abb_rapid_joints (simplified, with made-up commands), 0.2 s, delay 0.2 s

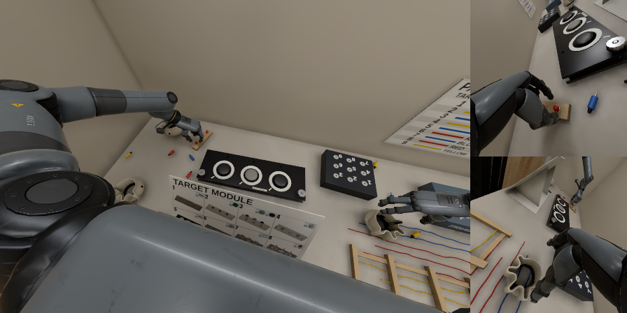R joints 43 102 -89 84 -24 64 53, 391 -469 133, 0 0 -100, 8 100 0, 96, tips 17 -13 122, 29 102 125, 6 107 125, -13 40 67. L joints 56 79 -84 87 135 -40 -76, 530 355 55, 0 0 -100, -40 92 0, 17, tips 17 -23 124, 26 -70 125, 6 -43 75, -13 -40 67. Torso joints 725. Base. Head 17 57. Camera 117 21 666, 52 16 -84, 29 -96 0
T_ROB_R: MoveAbsJ [43.4,102.3,-89.1,84.3,-24.5,63.8,52.7], v10, fine, tool0;
T_ROB_R: g_MoveTo 96.0;
T_ROB_R: Set_thumb [16.7,-12.9,121.8];
T_ROB_R: Set_index [28.6,101.8,124.9];
T_ROB_R: Set_middle [5.6,106.9,124.6];
T_ROB_R: Set_ring [-13.1,40.2,66.6];
T_ROB_L: MoveAbsJ [55.7,78.7,-83.5,86.9,135.0,-40.1,-76.3], v10, fine, tool0;
T_ROB_L: g_MoveTo 17.4;
T_ROB_L: Set_thumb [16.9,-22.9,123.9];
T_ROB_L: Set_index [25.6,-70.1,125.2];
T_ROB_L: Set_middle [5.6,-43.4,75.0];
T_ROB_L: Set_ring [-13.1,-40.4,67.1];
Set_torso [724.9];
Set_base [0.0,0.0,0.0];
Set_head [17.2,57.3];

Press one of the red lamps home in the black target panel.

T_ROB_R: Set_thumb [16.6,-12.7,122.0];
T_ROB_R: Set_index [29.5,105.8,123.0];
T_ROB_R: Set_middle [5.6,107.0,124.6];
T_ROB_R: Set_ring [-13.2,40.2,66.2];
T_ROB_L: MoveAbsJ [54.9,77.6,-83.2,85.8,134.9,-39.8,-76.8], v30, fine, tool0;
T_ROB_L: g_MoveTo 17.5;
T_ROB_L: Set_thumb [17.0,-22.6,123.9];
T_ROB_L: Set_index [26.2,-69.8,125.6];
T_ROB_L: Set_middle [5.6,-43.4,74.3];
T_ROB_L: Set_ring [-13.1,-40.4,67.2];
